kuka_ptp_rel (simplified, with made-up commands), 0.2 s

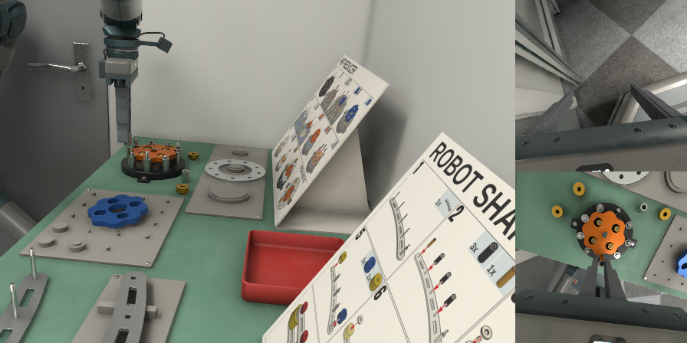R joints 109 3 -101 114 -77 73 -83, 418 90 924, 0 0 -100, 17 -98 0, 15. L joints -26 5 -11 83 0 -30 1, 287 191 298, 44 -10 -89, -20 -98 1, 128. Torso joints 626. Camera 728 -851 1218, -2 94 -35, 100 5 8

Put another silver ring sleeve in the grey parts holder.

R: PTP_REL {A1 0.66, A2 1.89, A3 0.81, A4 -0.27, A5 1.18, A6 1.22, A7 -2.07}
R: GRIP(0.0)
